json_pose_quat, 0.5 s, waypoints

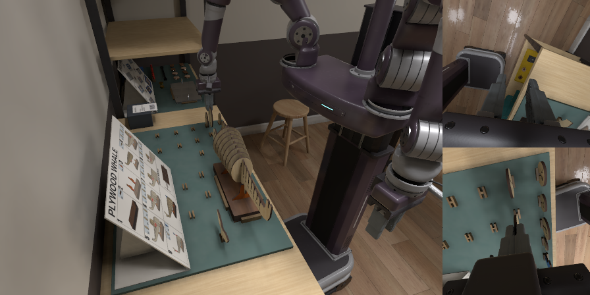R 333 -393 146, 0 0 -100, -98 17 0, 4. L 287 398 229, 1 -1 -100, 100 0 1, 32. Base. Camera 743 583 708, -35 -73 -59, -90 44 -1
{"right": {"position": [0.333, -0.393, 0.146], "rotation": [0.000, 0.642, -0.766, 0.000], "gripper": 0.004}, "left": {"position": [0.287, 0.398, 0.229], "rotation": [0.004, 0.707, 0.707, 0.000], "gripper": 0.032}, "base": [0.000, 0.000, 0.000]}

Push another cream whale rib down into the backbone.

{"right": {"position": [0.363, -0.254, 0.274], "rotation": [0.000, 0.840, -0.543, 0.000], "gripper": 0.000}, "left": {"position": [0.287, 0.399, 0.229]}}
